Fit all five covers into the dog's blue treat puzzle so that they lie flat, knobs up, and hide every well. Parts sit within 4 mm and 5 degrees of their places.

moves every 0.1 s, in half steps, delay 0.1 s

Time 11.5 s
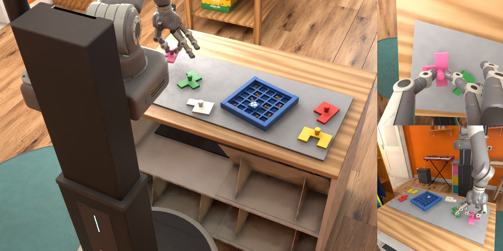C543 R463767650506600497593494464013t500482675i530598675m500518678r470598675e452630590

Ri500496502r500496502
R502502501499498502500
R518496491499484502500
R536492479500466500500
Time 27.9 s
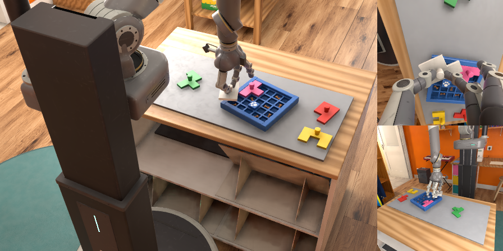C543 R521762579505600503571495571013t500480675i530594676m500517677r470596676e503603548

R539514501501562498500e549530456
R534522498500552500500e549536461
R515534500500530500500e546542468
R503538503
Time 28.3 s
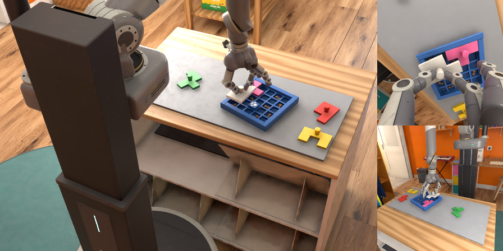C543 R530767578505600500594495533013t500480675i530594676m500517677r470596676e505608549

R497528503
R495510502501500498500
hold
hold
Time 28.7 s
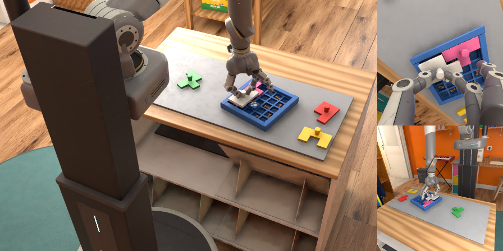C543 R531770579506600501594494532013t500480675i530594676m500517677r470596676e505610551

hold
hold
R494504499
R492506498
hold
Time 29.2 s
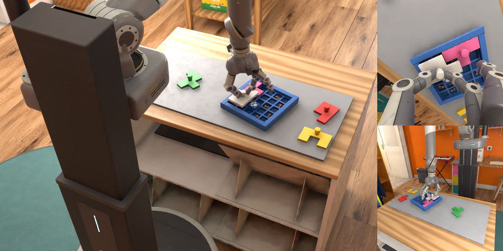C543 R530770579506600501594494532013t500480675i530594676m500517677r470596676e504610552

hold
hold
R495506502
R497508503499502502500
R495510502
